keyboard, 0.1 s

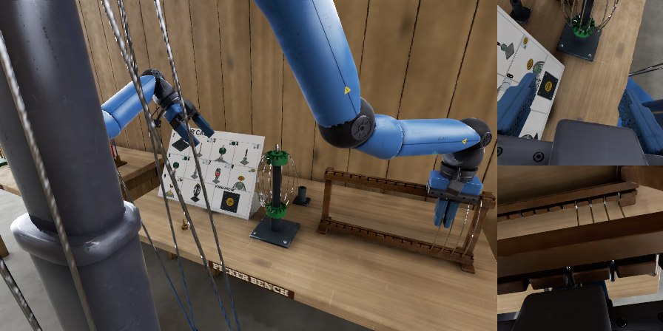R 476 411 574, 0 100 0, 89 0 -45, 9. L -151 252 813, 64 74 -21, -32 0 -95, 94. Base. Camera 1309, -1 40 92, 100 3 0

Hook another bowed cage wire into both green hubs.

R> x9
